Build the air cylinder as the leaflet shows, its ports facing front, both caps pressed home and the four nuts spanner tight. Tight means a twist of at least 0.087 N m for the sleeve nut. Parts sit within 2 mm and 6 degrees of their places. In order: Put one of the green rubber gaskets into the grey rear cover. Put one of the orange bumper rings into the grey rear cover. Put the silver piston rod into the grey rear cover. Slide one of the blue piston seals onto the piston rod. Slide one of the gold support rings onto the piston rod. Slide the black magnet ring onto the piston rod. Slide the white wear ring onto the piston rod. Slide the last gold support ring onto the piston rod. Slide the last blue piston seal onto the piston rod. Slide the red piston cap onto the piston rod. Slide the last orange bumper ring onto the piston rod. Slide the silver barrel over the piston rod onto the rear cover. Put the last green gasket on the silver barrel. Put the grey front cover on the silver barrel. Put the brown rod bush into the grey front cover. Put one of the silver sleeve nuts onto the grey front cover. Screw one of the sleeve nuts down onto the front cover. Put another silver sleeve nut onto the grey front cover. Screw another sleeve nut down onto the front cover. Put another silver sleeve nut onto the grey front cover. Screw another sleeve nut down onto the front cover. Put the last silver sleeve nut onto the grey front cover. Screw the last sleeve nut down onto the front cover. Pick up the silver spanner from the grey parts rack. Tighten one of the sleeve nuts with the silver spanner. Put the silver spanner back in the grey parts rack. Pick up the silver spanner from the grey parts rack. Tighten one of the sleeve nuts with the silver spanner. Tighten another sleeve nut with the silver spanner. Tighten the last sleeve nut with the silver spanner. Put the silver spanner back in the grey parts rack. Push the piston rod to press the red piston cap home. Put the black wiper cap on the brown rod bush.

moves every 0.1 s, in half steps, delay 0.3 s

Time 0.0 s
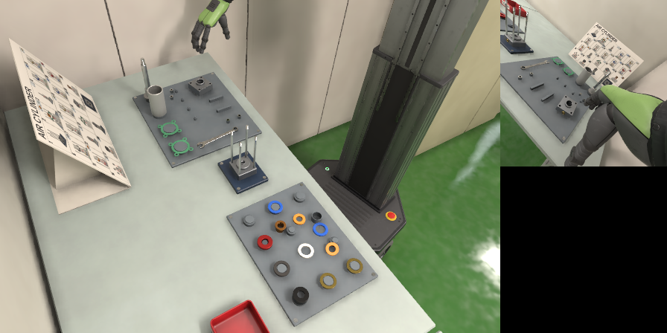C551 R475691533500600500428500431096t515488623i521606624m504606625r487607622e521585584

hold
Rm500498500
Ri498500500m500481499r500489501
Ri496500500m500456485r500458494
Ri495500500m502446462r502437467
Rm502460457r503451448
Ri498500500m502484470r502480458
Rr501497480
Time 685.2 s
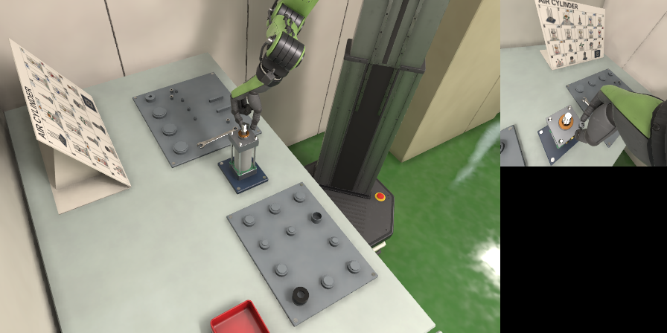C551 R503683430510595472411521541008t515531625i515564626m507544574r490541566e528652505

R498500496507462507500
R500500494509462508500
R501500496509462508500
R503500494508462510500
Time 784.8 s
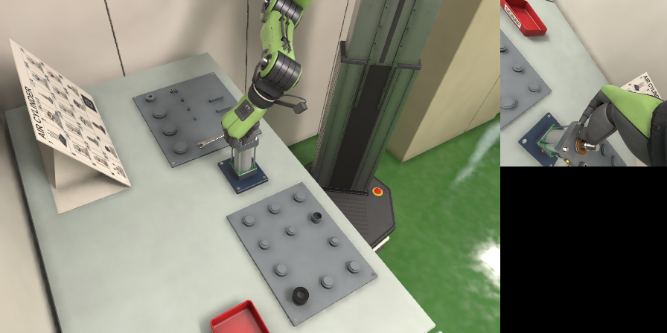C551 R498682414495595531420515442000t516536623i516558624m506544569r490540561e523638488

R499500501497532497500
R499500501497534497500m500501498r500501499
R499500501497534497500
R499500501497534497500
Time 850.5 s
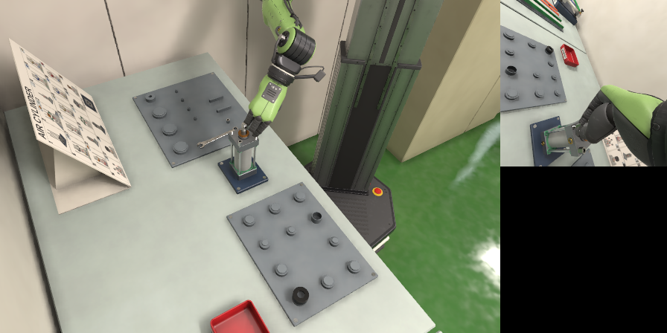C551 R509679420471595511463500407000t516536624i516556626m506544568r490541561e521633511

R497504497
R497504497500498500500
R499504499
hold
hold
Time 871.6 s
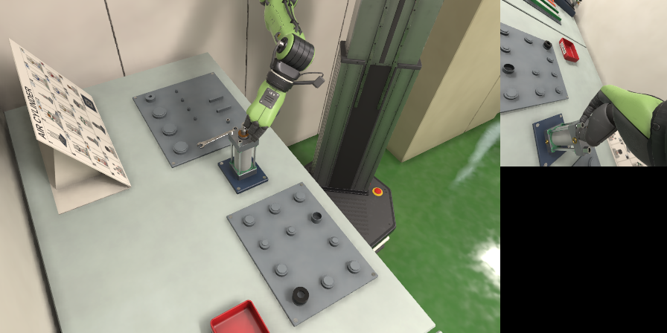C551 R508682420472595515462503407003t515534623i516559624m507545563r490543556e523635509

R504500501504470514500
R504500501504470514500
R504502501504470514500
R504502501504470514500
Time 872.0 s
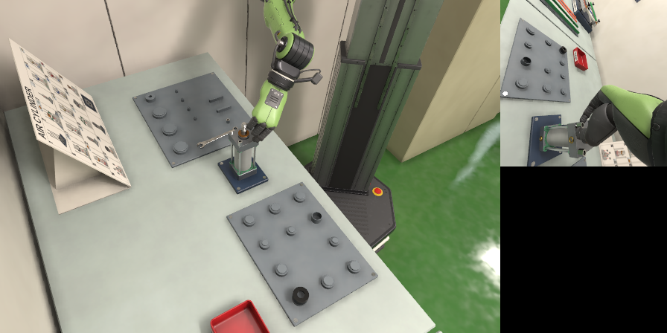C551 R508682420460591510484504401003t515534623i516559624m507545563r490543556e522634512

R503502503502470515500
R503502503502470515500
R503502503502470515500
R503502503502474515500t500499501i499503501m500499511r500497510
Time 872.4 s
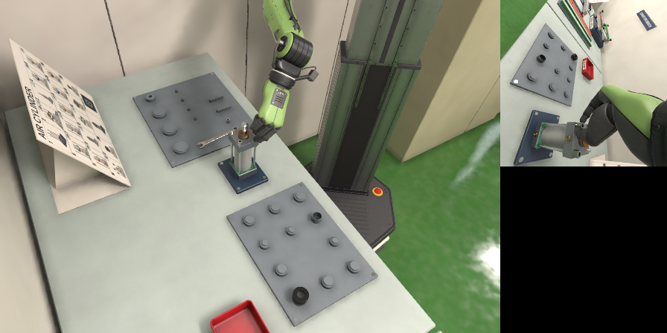C551 R508682420449586502505506400003t515534623i516559624m507545563r490543556e521633515

R503502503502480513500t500504500i500498500m500499509r500498509
R501502501502486507500t501509498i501493498m500500503r500500504
Rt501510497i501490497m500500497r500500497
Rt501509497r500500497
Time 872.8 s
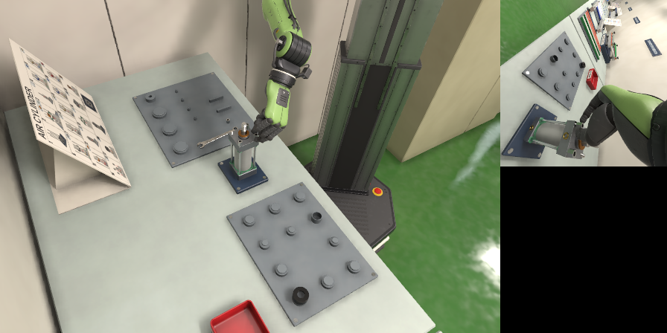C551 R508682420440580493525510404004t515533624i516561624m507543569r490540561e521631518

R501500499500500500500t501508498i501493498m500500497r500500497
Ri501493498m500500497r500501497
Rt500510497i501492498m500500497
R500500500500504497500m500500497r500501498
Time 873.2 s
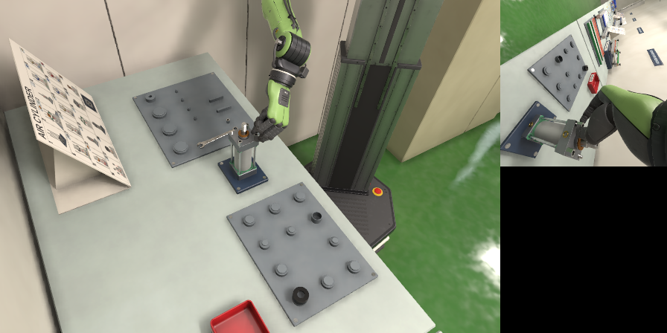C551 R508682420439578490528510405000t516536623i516558624m507543568r490541561e521631519

R501500499500510494500r500501498
R500500497498518490500t501511497i501491497m500501498
R499498499498524487500
R499498499498528485500
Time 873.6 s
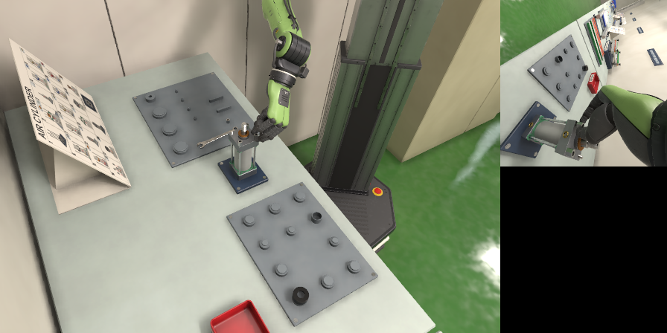C551 R508682420439579491528510404000t515536623i516558624m507544565r490542558e521631519

R498498496498530485500
R498498496498530485500
R497498497496530486500
R497498497495530485500
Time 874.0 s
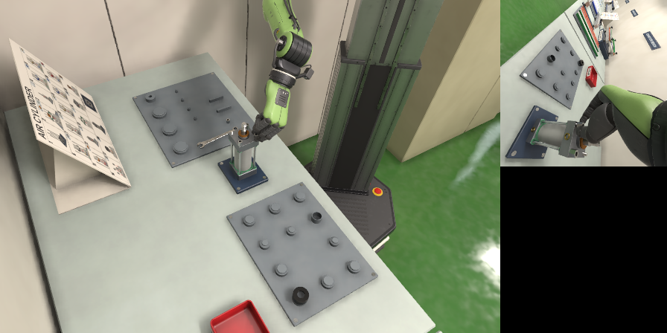C551 R508682420447585500511507401000t515537624i516558624m507545563r490542556e522633515

R497498497496532486500i502490497r500501499
R497498497496532486500
R497500497496532486500
R496500499496532486500t502511496
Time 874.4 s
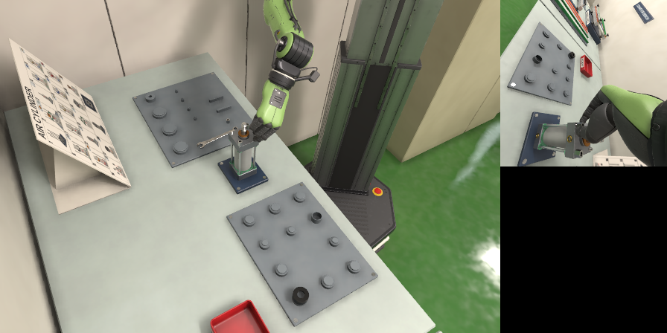C551 R508682420457590508489504401000t515537624i516558624m507545563r490543556e522634512

R496498499497532489500
R496498499497532489500
R497500500497532489500
R499500499497528489500
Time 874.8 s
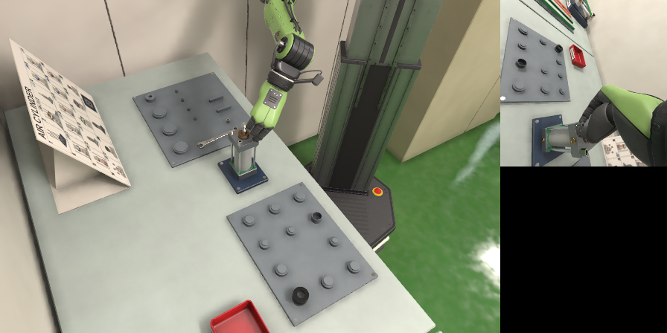C551 R508682420469594514467503406000t515537624i517558625m507544563r490543555e523635509

R499500499497524492500
R499500499498516496500t501505498i501495498
Rt501500500i500500501
Rt500499500i500502500
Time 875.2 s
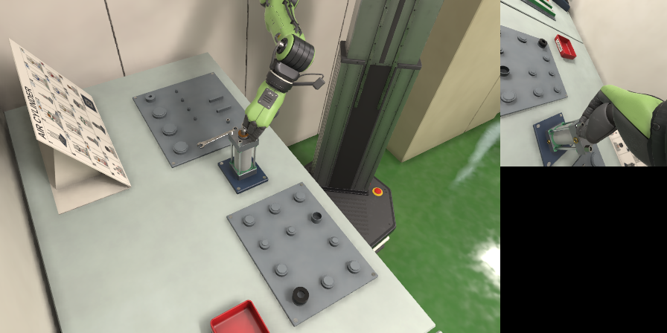C551 R508682420481597517447505415000t515537623i517558625m507544563r490543555e523636506

R500500500500500500500t500498500i500503500
Rt500498500
hold
Rt500498500i499501500m500500502r500499502
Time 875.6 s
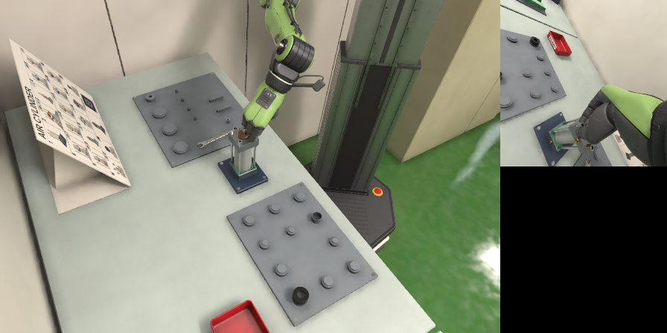C551 R508682420483597518443505418002t515535624i517559625m507544563r490543555e523637505

Rt500497500i499502500m500499506r500499505
Rm499499507r500499505
Rm499500503r500499505
Ri499501500m500500502r500499505
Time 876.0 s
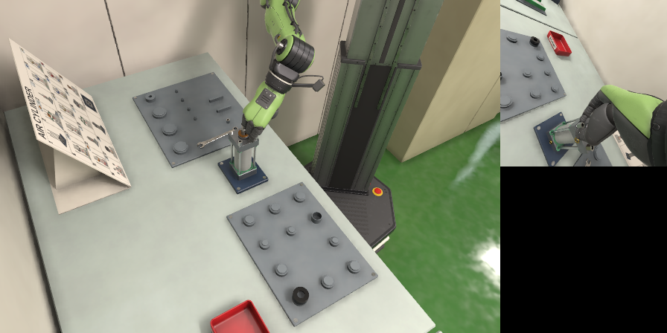C551 R508682420483597518443505418006t515532624i516562625m507544565r490542558e523637505

Rt500499500m500500502r500499504
Rr500499503
R500500500501496501500t500499501m500500502r500499502
R503498500502488504500m500500502
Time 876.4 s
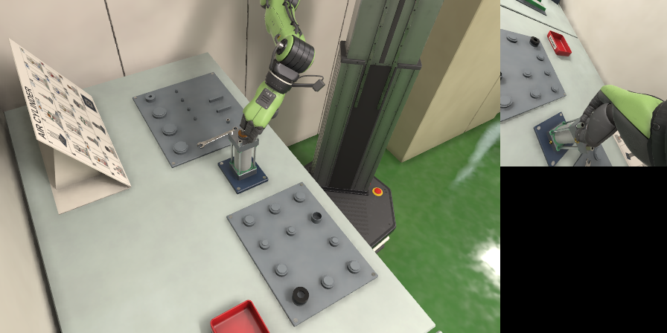C551 R508682420483597518443505418008t515531624i515564625m507543570r490541564e523637505

R503498500502480507500m500500502
R504500501502474510500m500500502
R503502503503470511500
R504502501505468512500
